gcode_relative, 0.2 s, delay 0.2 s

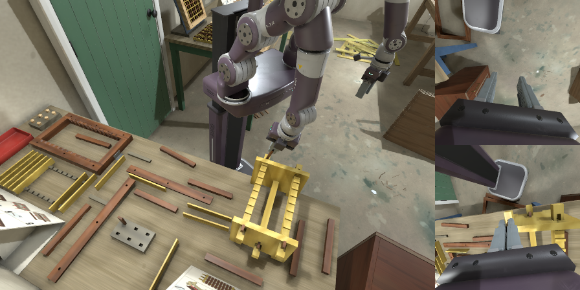R 275 -178 220, -27 9 -96, 87 46 -20, 7. L 333 329 274, 0 0 -100, 0 100 0, 44. Base. Camera 549 -688 845, -50 43 -75, 64 77 2

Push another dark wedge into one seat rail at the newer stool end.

T1 G91 G1 X0.9 Y0.4 Z-0.5 A0.3 B-0.3 C0.0 S0.0
